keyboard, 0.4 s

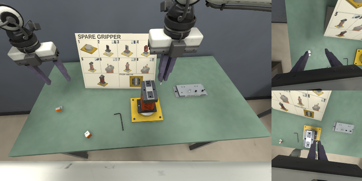R 101 310 285, 0 100 1, 100 0 8, 8. L -352 388 338, 0 100 1, 97 0 25, 74. Base. Head 0 54. Camera 1358, 0 81 58, 100 0 0

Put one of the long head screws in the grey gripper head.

R> a20 f13 s9 x8
